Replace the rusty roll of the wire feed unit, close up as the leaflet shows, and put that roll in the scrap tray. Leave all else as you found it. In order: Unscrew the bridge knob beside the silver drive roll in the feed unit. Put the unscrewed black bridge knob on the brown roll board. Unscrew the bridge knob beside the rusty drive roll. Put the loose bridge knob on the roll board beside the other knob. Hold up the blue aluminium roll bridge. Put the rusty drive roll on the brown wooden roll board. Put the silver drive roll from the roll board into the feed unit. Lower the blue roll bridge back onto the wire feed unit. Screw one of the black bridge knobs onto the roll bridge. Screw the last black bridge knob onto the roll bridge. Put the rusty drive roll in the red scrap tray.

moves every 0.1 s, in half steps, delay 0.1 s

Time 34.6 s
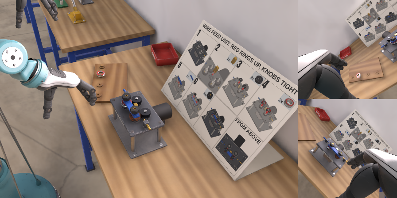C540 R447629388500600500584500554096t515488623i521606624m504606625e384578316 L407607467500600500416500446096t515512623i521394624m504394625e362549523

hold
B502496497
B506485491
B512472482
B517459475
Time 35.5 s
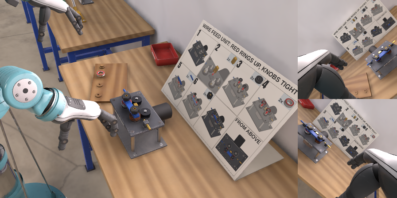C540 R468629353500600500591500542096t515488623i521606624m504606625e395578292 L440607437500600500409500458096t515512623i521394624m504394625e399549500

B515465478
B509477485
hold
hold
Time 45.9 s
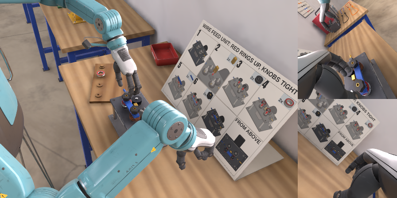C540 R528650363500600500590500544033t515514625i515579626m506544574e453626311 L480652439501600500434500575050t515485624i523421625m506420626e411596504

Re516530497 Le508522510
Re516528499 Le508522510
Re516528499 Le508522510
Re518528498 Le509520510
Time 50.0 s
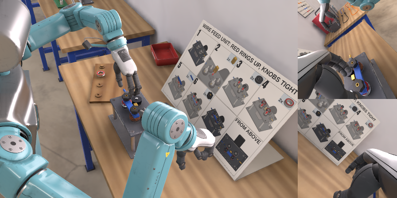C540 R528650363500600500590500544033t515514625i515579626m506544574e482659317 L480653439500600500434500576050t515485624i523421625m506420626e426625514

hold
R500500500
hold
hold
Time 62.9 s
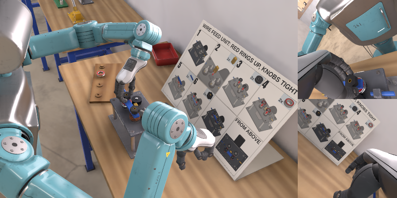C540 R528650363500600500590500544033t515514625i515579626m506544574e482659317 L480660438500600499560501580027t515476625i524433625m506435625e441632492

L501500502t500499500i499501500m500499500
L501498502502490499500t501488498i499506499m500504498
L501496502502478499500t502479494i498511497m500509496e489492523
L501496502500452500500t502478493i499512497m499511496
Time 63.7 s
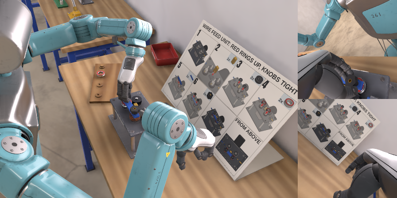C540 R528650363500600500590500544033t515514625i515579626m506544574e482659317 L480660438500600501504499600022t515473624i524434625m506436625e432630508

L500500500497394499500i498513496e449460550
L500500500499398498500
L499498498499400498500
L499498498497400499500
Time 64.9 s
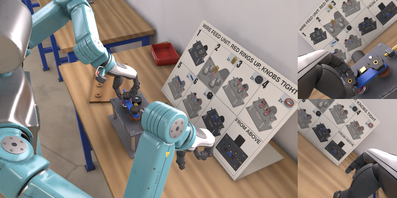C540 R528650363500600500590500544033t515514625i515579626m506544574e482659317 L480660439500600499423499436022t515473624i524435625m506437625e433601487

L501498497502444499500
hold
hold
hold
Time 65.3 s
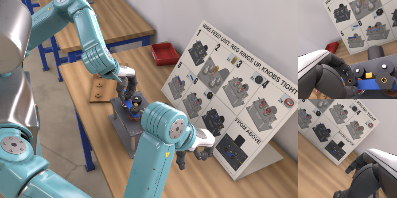C540 R528650363500600500590500544033t515514625i515579626m506544574e482659317 L480659439501600500450500413022t514473624i524435625m506436625e434599480

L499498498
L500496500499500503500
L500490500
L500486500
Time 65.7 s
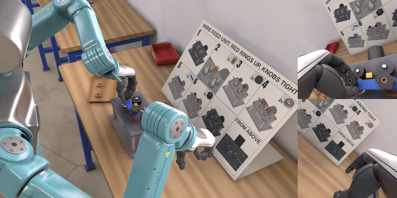C540 R528650363500600500590500544033t515514625i515579626m506544574e482659317 L480658439500600500450500413022t515473624i524435625m506437625e434598480

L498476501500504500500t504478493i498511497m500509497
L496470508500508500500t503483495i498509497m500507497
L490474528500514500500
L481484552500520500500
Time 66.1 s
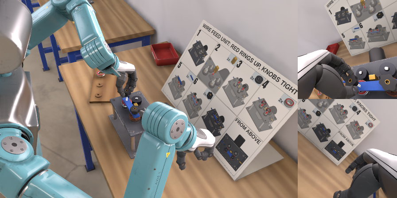C540 R528650363500600500590500544033t515514625i515579626m506544574e482659317 L479654440500600500446500416022t516473624i524435625m506436625e432596484

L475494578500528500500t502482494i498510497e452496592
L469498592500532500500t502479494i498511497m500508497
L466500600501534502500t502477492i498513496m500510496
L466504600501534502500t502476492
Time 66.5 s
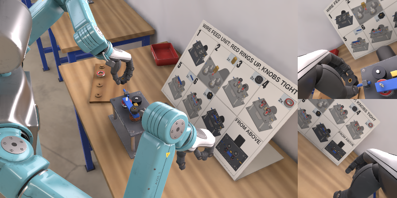C540 R528650363500600500590500544033t515514625i515579626m506544574e482659317 L473652459500600500428500431022t516473624i524434625m506436625e419598506

L467510599501536502500
L469520597500538500500e399550596
L470534594500540500500e393560586
L472548587500544500500e394572573
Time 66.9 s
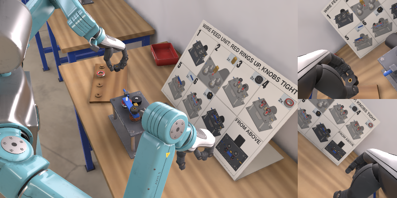C540 R528650363500600500590500544033t515514625i515579626m506544574e482659317 L466657480500600500411500454022t516472624i525435625m506436625e398608527

L476566573501546502500e403576557
L480582559500546500500e416574540
L487594544500544500500e431568527
L489596531500540500500e449558517
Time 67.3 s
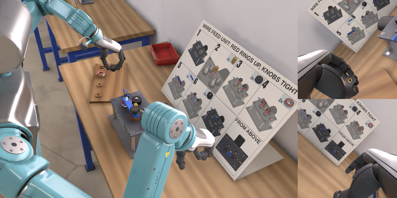C540 R528650363500600500590500544033t515514625i515579626m506544574e482659317 L462673493500600499401500486022t516472624i525435625m506436625e380624536

L493586517500534500500e473540507
L498572507500526500500
L501550502500514500500
L500532500500506500500t501482495i498510497m500508498
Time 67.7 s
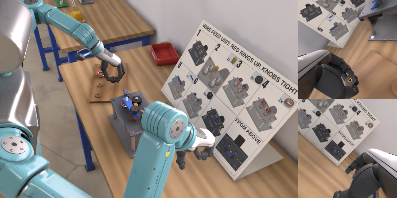C540 R528650363500600500590500544033t515514625i515579626m506544574e482659317 L461688496499600500400500505022t516472624i525435625m506436625e376631537

L500514500t500494498i499504499m500503499
Lt500501500i500499500m500499500
L499504498500500500500t500501500i500498500
Lt500501500i500498500m500498500
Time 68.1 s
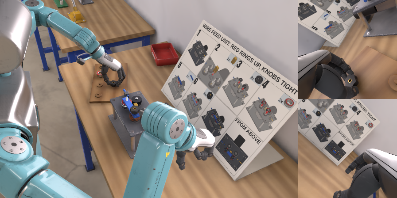C540 R528650363500600500590500544033t515514625i515579626m506544574e482659317 L461690496500600500400500506026t516475624i525433625m506435625e376631537

Lt500502500i500498500m500498500
Lt500505500i500495500m500493500
L500500500t500506500i500494500m500491500
Li499495500m500494500
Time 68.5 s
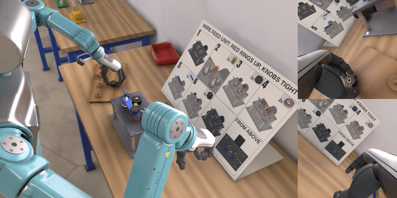C540 R528650363500600500590500544033t515514625i515579626m506544574e482659317 L461691495500600500400500506033t516478624i525429625m506430625e376632537

L500496500m500497500
L500482500t499500500
L500462500500502500500
L500436500500512500500
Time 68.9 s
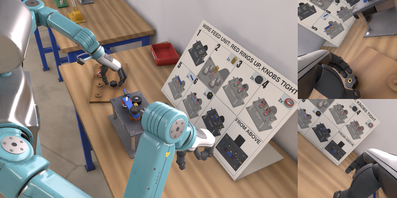C540 R528650363500600500590500544033t515514625i515579626m506544574e482659317 L461687495500600500400500507040t515481624i524426625m506426625e376630537

L501418497500522500500
L504406488500530500500
L509402476500534500500
Re500502500 L517406461500538500500e535458491
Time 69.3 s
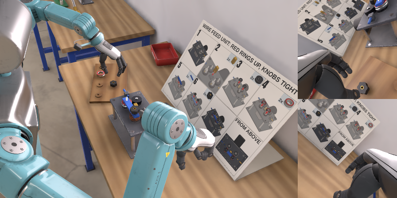C540 R528650363500600500590500544033t515514625i515579626m506544574e482659317 L462668493500600500404500527040t515480624i524426625m506426625e376625537

L522416444500540500500e550456486
L527434428500542500500e563460481
L529450417498540501500t500501500e574466476
L534468411498536501500e577468471
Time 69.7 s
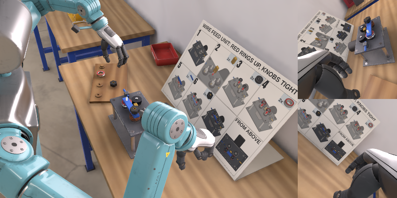C540 R528650363500600500590500544033t515514625i515579626m506544574e482659317 L467653478500600500416500554040t515480624i524426625m506426625e389616533

L536482406500534500500
L537492401500532500500
L537498401500530500500
L537500401499530498500
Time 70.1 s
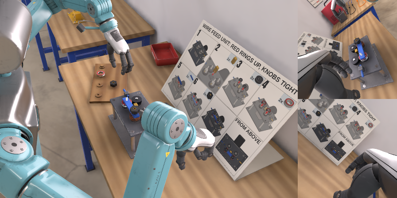C540 R528650363500600500590500544033t515514625i515579626m506544574e482659317 L475650458499600500432499573040t515481624i524426625m506426625e408612524

L535500402499530498500e579492445
L535500402500528500500e575494435
L538502403499528498500e572502432
L536510404497530499500e571514428
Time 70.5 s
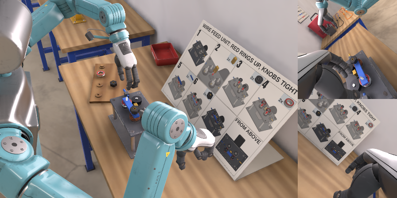C540 R528650363500600500590500544033t515514625i515579626m506544574e482659317 L482650439500600501447499585040t515481624i524426625m506426625e424611510

L532518412498532501500e565522428
L524530437500528500500e548528446
L513540464499520498500e529530472
L504538486499510498500e512522492
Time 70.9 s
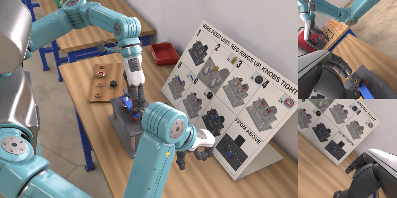C540 R528650363500600500590500544033t515514625i515579626m506544574e482659317 L488655423499600500466500594040t515481624i524426625m506426625e435617498

L501530497t500497500i500503500m500502500e501514504
L501518502t500495500i500505500m500504500
L501510502i500505500m500504500
Lt500496500i500505500m500504500
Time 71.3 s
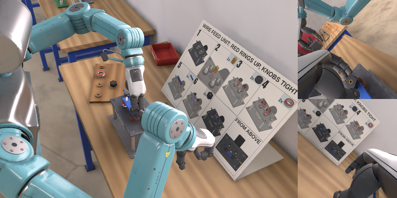C540 R528650363500600500590500544033t515514625i515579626m506544574e482659317 L488660422500600500469500595034t515478624i524429625m506428625e436619499

Lt500497500i500505500m500504500
Lt500497500i500505500m500504500
Lt500496500i500502500m500504500
Lt500501500i500500499m500504500
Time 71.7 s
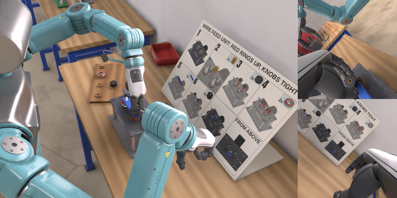C540 R528650363500600500590500544033t515514625i515579626m506544574e482659317 L488661422500600500468500595027t515475624i524434626m506433625e436619499

L500500500500496500500m500504500
L500500500500474500500t500498500i500502500m500499500
L500500500500448500500t501483496i499508498m500506497e478452509
Re501500502 L498498501500428500500t503472492i498514497m499511495e468418498
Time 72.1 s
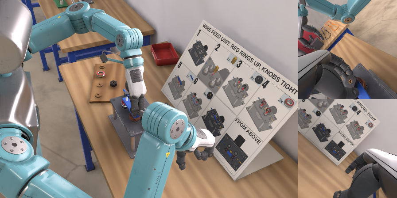C540 R528650363500600500590500544033t515514625i515579626m506544574e482659317 L488661422500600500451500587025t514474624i524435625m506435625e433614500

L499498498500416500500t504472491i498513496m499513495
L499498498500410500500t505472490i498514496
L499498498497410499500t506469488i498516494m500513494e473410437
L499498498500408500500t507464485i497519493m500515493e484430427
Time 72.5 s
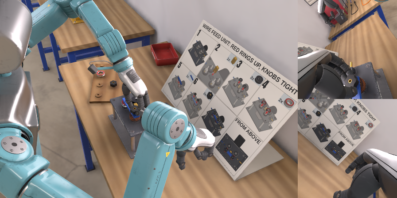C540 R528650363500600500590500544033t515514625i515579626m506544574e482659317 L488661423500600500413500549021t513473624i524435625m506437624e427595492

L501498497500400500500t508464484m500516493e508468428
L501498496500394500500e522490421
L503498495499392498500e537518427
L503498495502404499500e546542436
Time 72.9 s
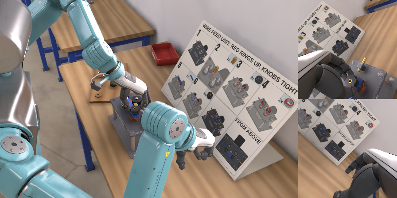C540 R528650363500600500590500544033t515514625i515579626m506544574e482659317 L488661423500600499405500468021t512472624i524436625m507437625e430592477

L503498495500442500500
hold
Lt511464484
hold
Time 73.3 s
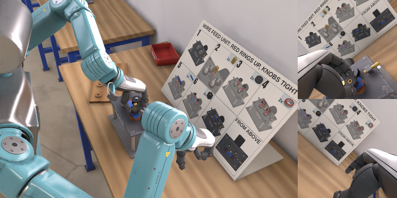C540 R528650363500600500590500544033t515514625i515579626m506544574e482659317 L488661423500600500417500445021t511472624i524436625m507437625e434595472

L503500497500506500500t507475492i498512496m499511496e506510506
L505500496500520500500t501494499i499503499m500503499e510522524
L508502497500532500500t499500500i500499500m500499500
L517502501501536502500t499501500i500498500m500498500e507528540
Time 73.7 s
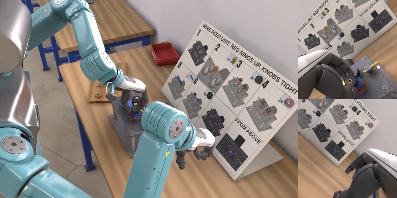C540 R528650363500600500590500544033t515514625i515579626m506544574e482659317 L488661423501600500412501453023t511475624i524436625m506436625e435598477

L526502502501534502500t500500499i500497500m500497500e506524532
L534502499498520501500t501498499i500497500m500497500
L537502496t503498499i500493500m500493500
L536502494t506495499i500490500m500490500
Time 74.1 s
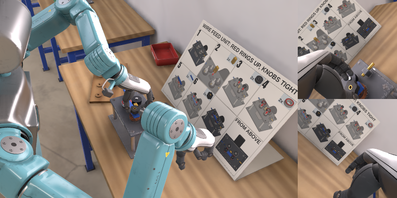C540 R528650363500600500590500544033t515514625i515579626m506544574e482659317 L493661422500600499404500470045t508492624i524432625m506432625e436602480

L534502501t509489499i500492500e515524493
L529502511t506483499e513526502
L524502522t502482499e508520510
L513500525t497485499e499508517
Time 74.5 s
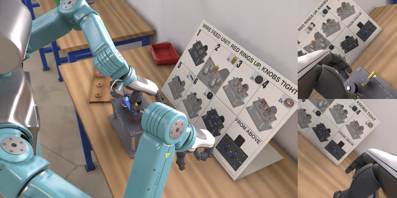C540 R528650363500600500590500544033t515514625i515579626m506544574e482659317 L498661422500600499405500470046t521485624i524424625m506424625e438606479

L502500527t495491499e497506522
L493502523t495497500
L487502517t495501501
L480500509t496504501
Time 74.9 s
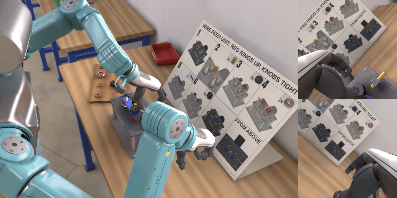C540 R528650363500600500590500544033t515514625i515579626m506544574e482659317 L499661427500600499405500470034t517473623i524424625m506424625e437606484

L475500502t497506501
L474502492t498509501
L477502482t500513502
L485502473t503516502
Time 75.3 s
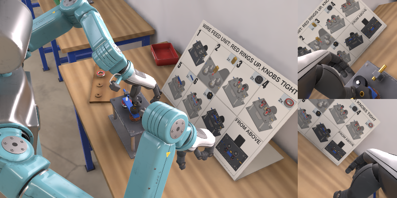C540 R528650363500600500590500544033t515514625i515579626m506544574e482659317 L494661428501600499405500470032t509471622i524424625m506424625e436605485

L492502469t506517503
L501500466t511517502
L512500467t517511502
L525500479t519501501
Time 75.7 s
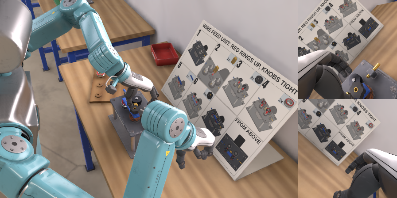C540 R528650363500600500590500544033t515514625i515579626m506544574e482659317 L493661423500600499404500471055t506494624i524424625m506424625e438605482

L528500495t514492501
L525500506t507489500e510520499
L519500513t501489500e508524506
L511500522t499490500
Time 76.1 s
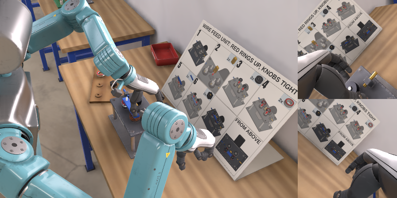C540 R528650363500600500590500544033t515514625i515579626m506544574e482659317 L499661423500600499405500470050t525488624i524424625m506424625e440609480

L502500525t497492500
L493502523t492495500
L485502520t489498500
L477502514t487502500
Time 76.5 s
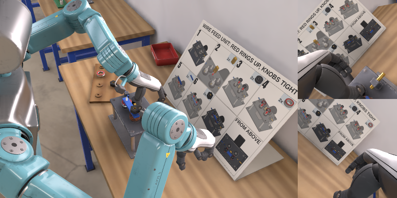C540 R528650363500600500590500544033t515514625i515579626m506544574e482659317 L499660426500600499405500470037t526476624i524424625m506424625e439609484

L472502505t488507501
L472504492t490512501
L477504482t494515502
L483502474t499517502
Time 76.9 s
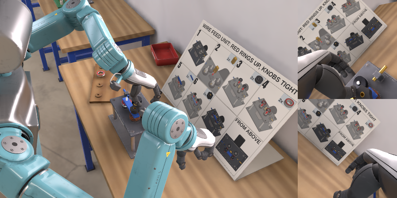C540 R528650363500600500590500544033t515514625i515579626m506544574e482659317 L495660428500600499405500470033t509472622i524424625m506424625e438608486

L492502471t504517502
L502502468t510514502
L511500471500500500500t515507501
L522500482t517498501
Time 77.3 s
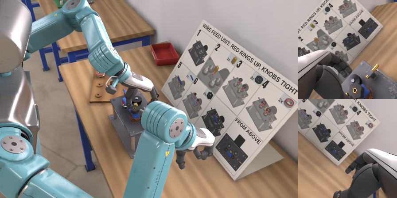C540 R528650363500600500590500544033t515514625i515579626m506544574e482659317 L494660422500600500404500471058t507497624i524424625m506424625e439608482

L526500496t514491501
L526500508t508486500e508520499
L520500515t503484500e507524508
L513502521t498485500e499512517
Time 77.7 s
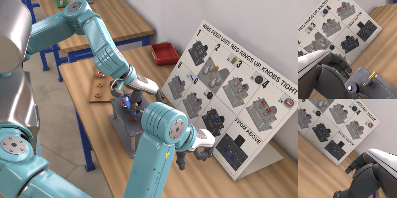C540 R528650363500600500590500544033t515514625i515579626m506544574e482659317 L498660422500600499404500470053t524492624i524424625m506424625e441612481

L504500526t496488500
L494500525t494492500
L486502521t492497500
L479502513t490502500
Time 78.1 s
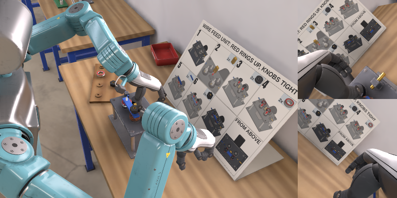C540 R528650363500600500590500544033t515514625i515579626m506544574e482659317 L499660427500600499405500470035t524474624i524424625m506424625e439612485

L474502504t489506500
L472502492t491511501
L475502483t494515501
L483502474t499517502
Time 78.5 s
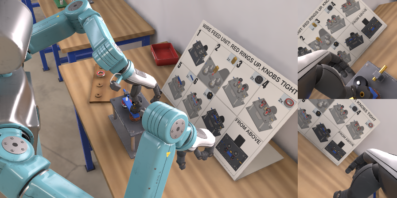C540 R528650363500600500590500544033t515514625i515579626m506544574e482659317 L495660428500600500405500470032t510470622i524424625m506424625e439611487

L492502469t503517502
L502500468t509515502
L513500470t515508502
L524502484t517499501
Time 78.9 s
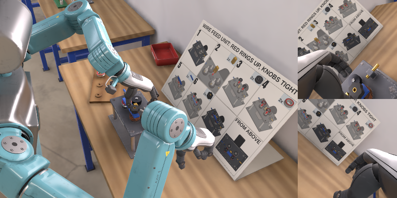C540 R528650363500600500590500544033t515514625i515579626m506544574e482659317 L494660422500600500404500471058t507497623i524424625m506424625e440611483

L526502496t514491501
L526500508t508486500
L520500515t503485500
L513500521t498485500
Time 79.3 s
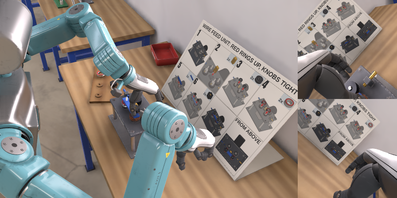C540 R528650363500600500590500544033t515514625i515579626m506544574e482659317 L499660423500600500405500470050t524489624i524424625m506424625e441612481

L504500524t496489500
L494500525t494492500
L486502521t492497500
L479502513t490502500e491492518
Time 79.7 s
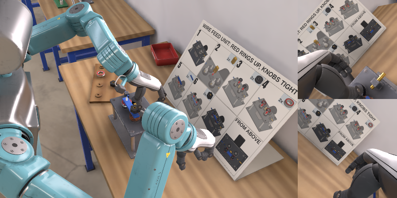C540 R528650363500600500590500544033t515514625i515579626m506544574e482659317 L499660427500600499405500470036t524475624i524424625m506424625e440613485

L473502502t489506501
L472502492t491510501
L475504483t495514502
L479504473t499516502
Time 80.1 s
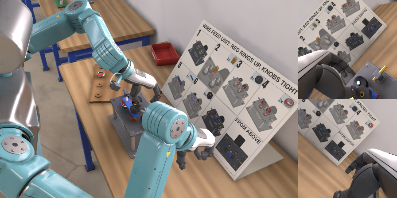C540 R528650363500600500590500544033t515514625i515579626m506544574e482659317 L495660428500600500405500470032t510471622i524424625m506424625e439611487

L484502470t504517502
L490502476t510514502
L498500486t513507501
Lt512501500
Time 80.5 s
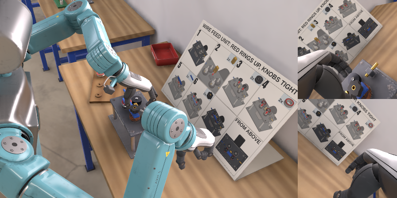C540 R528650363500600500590500544033t515514625i515579626m506544574e482659317 L492660423500600500404500471053t511491625i524424625m506424625e439611484

Lt508497500
Lt505495500
Lt503493500
Lt502491500
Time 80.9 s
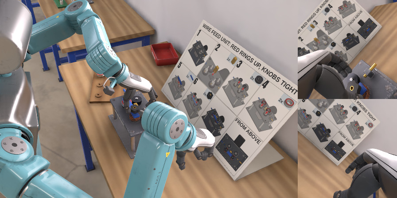C540 R528650363500600500590500544033t515514625i515579626m506544574e482659317 L492660423500600500404500470052t517491624i524424625m506424625e439611484

Lt501490500
Lt501489500
Lt500488499
Lt500488499
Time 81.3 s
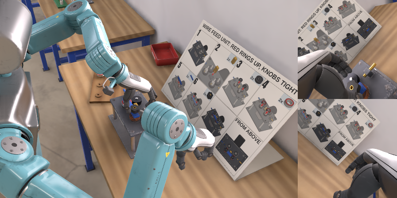C540 R528650363500600500590500544033t515514625i515579626m506544574e482659317 L492660423500600500404500471050t517489625i524424625m506424625e439611484

L497500499500508500500t500487499
L487502498500522500500t500486499
L482502497502534499500t499496499
L487498498502538499500t498495499i499503500m500503500
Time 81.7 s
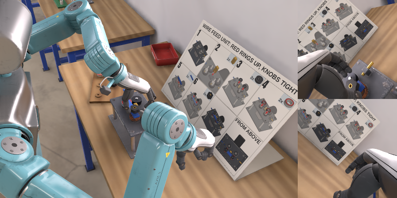C540 R528650363500600500590500544033t515514625i515579626m506544574e482659317 L489660422500600500401500484041t518480624i524424625m506424625e438612488

L491498499500552500500t499489498i499507499m500507499e485508543
L496500499499578503500t501478495i499513498m499513497
L498500501499594503500t499502501i500500501m500500501
L503500501498600501500t498507501
